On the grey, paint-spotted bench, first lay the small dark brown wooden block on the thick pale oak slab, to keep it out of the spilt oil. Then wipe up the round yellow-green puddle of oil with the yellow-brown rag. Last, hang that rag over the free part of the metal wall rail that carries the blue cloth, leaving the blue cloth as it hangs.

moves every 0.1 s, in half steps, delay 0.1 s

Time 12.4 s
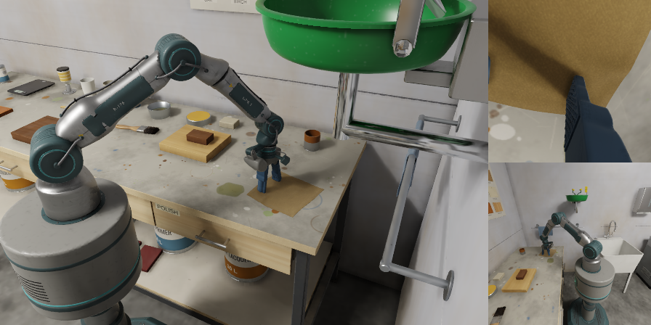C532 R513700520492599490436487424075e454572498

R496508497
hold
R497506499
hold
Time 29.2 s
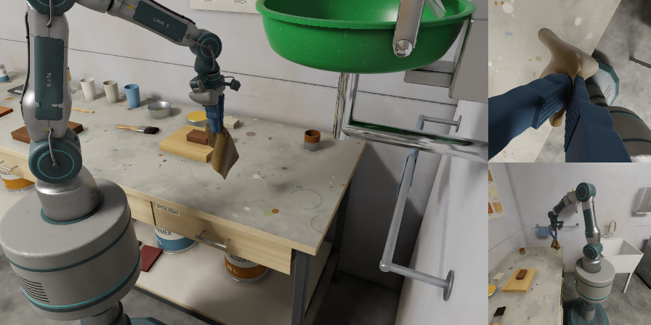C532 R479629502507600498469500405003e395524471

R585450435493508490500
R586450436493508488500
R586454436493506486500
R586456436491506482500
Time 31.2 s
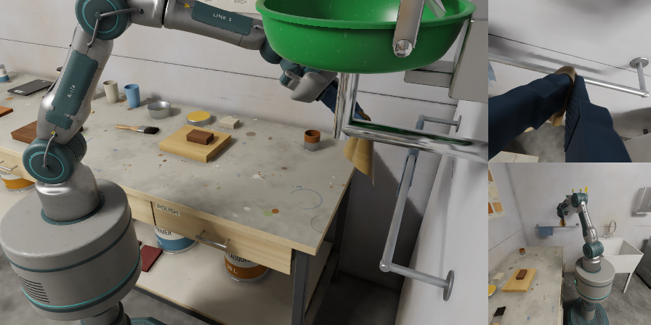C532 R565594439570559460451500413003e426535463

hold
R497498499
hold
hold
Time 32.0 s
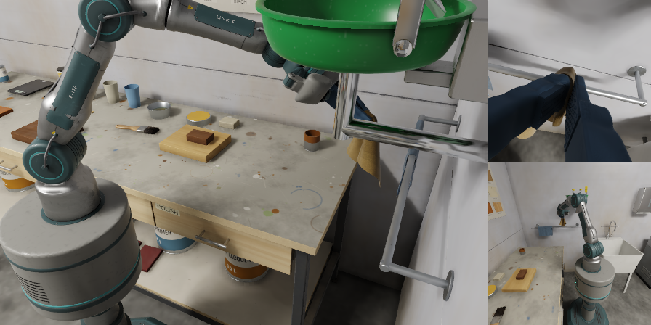C532 R567593438572556459451500413003e427536463

hold
hold
hold
hold
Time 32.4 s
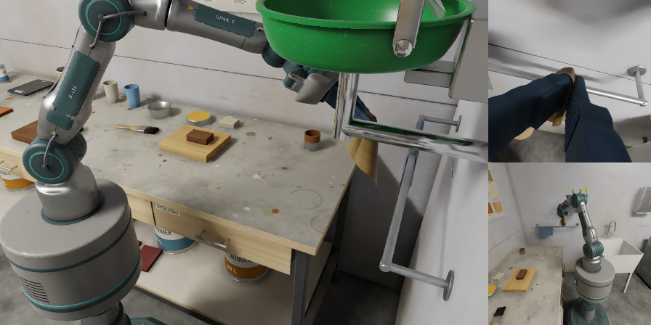C532 R567593438572556459451500413003e427536463

hold
hold
hold
hold
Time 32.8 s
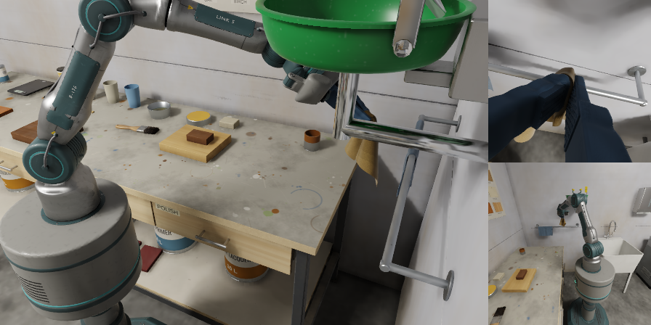C532 R567593438572556459451500413003e427536463

hold
hold
hold
hold
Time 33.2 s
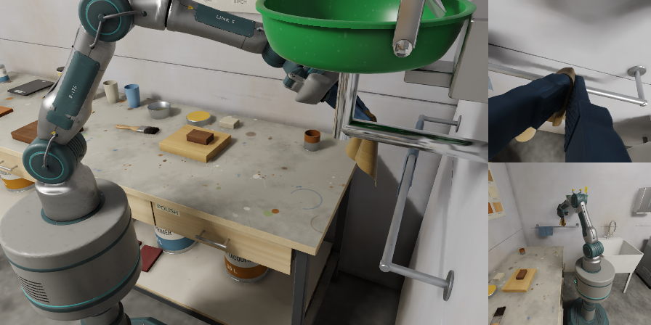C532 R567593438572556459451500413003e427536463

hold
hold
hold
hold
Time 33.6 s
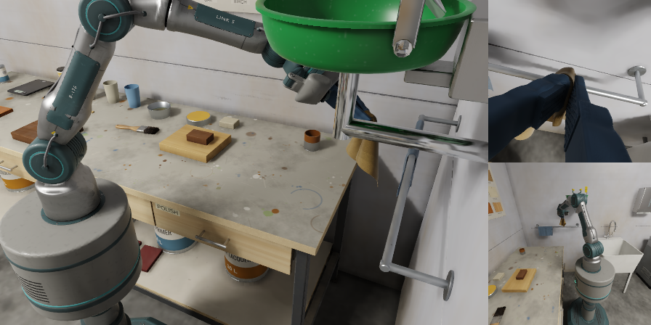C532 R567593438572556459451500413003e427536463

hold
hold
R511496490497500495500
R528494481494500489500
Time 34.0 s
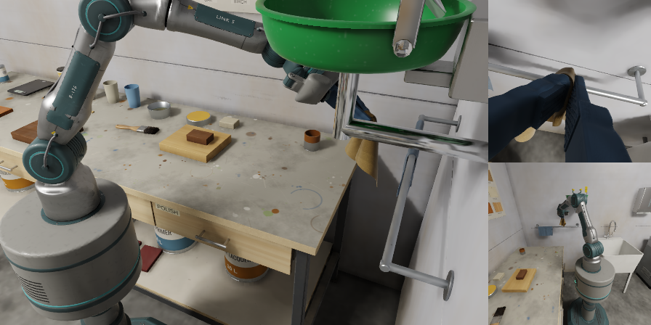C532 R567593438572556459451500413003e427536463

R551494469493500486500
R564492459491500482500
R572490456491500482500
R571490458492500484500
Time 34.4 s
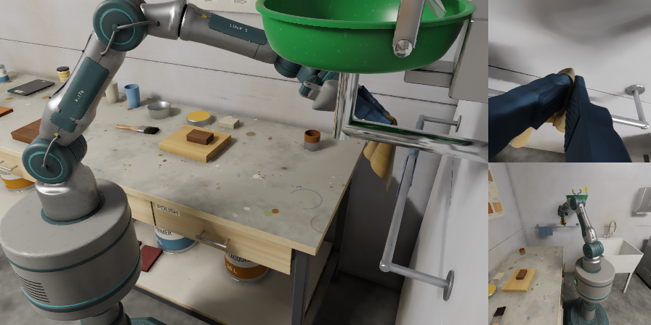C532 R579592432577547457451500413003e434541461

R568490462493500488500
R566494463495500491500
R565494464496500493500
R563498465
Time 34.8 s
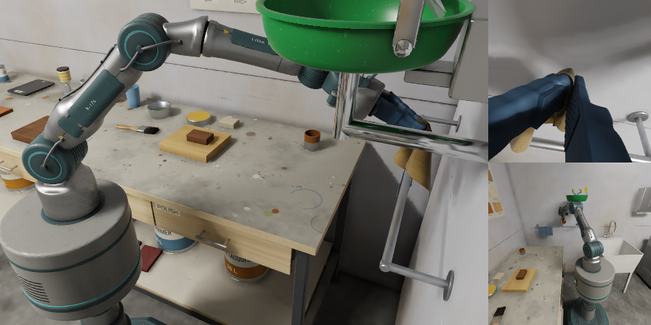C532 R593592424580540455451500413003e446551459

R554512469
R542532476
R521552489
R501566497
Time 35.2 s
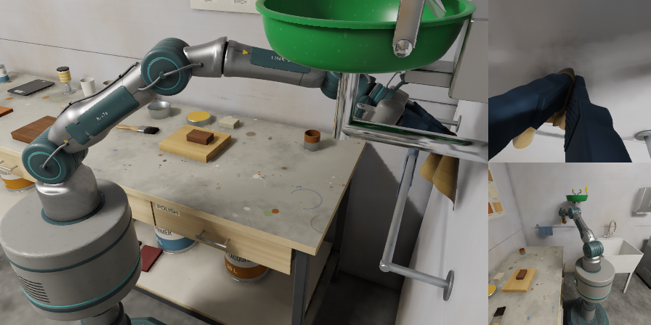C532 R604597418580539455451500413003e456564456

R490572503500500500500
R488572502503500501500
R488574502502500504500
R482570505502500504500
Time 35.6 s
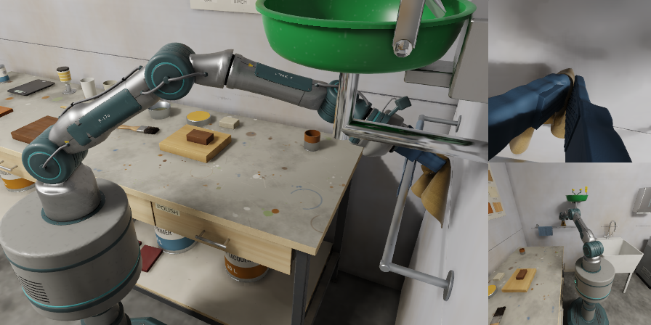C532 R604612419580539455451501413003e458567456

R469558514503500505500
R452540521505502506500
R440520527505502509500
R435510527505500509500
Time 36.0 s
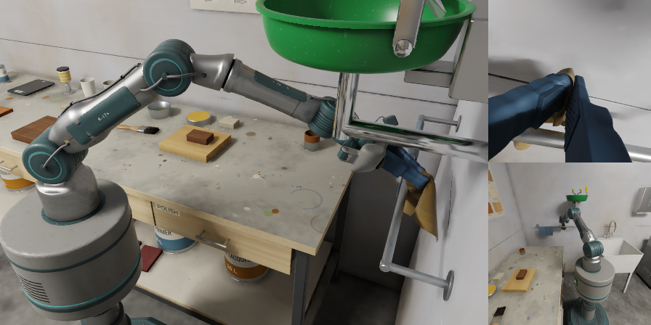C532 R598623422579543456451501413003e457565456

R436508529506500511500
R439514525506500511500
R447526523506502511500
R454538520506502508500
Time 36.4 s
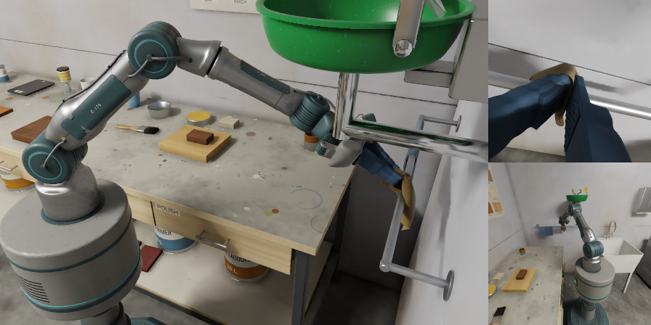C532 R586626428576549457451500413003e450556459

R466548513505500509500
R475554509505500509500
R488556502504500507500
R499554498503500505500
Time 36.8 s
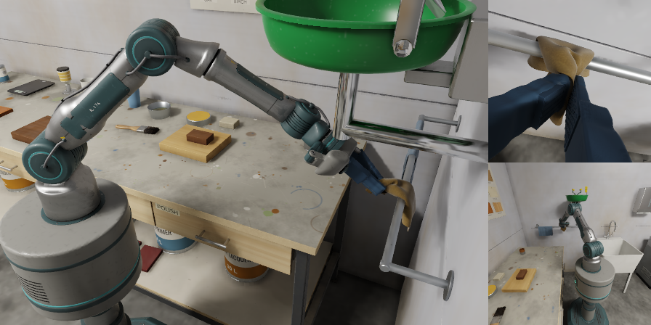C532 R580636431573555459451500413003e449554460

R510548493
R515544490503500501500
R515538490
R513530491
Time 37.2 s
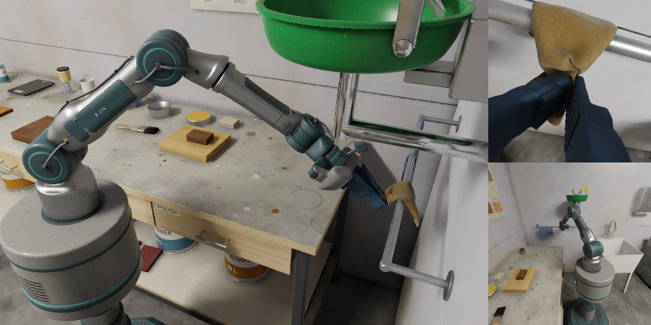C532 R583647429572557460451500413003e454560459

R506516495500500500500
hold
hold
hold
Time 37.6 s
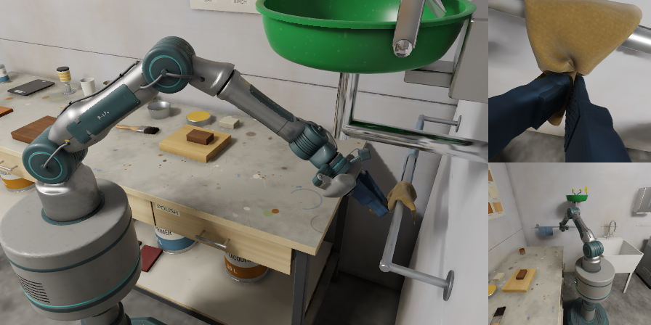C532 R585650429572557460451500413003e457564458

hold
hold
hold
R489484501
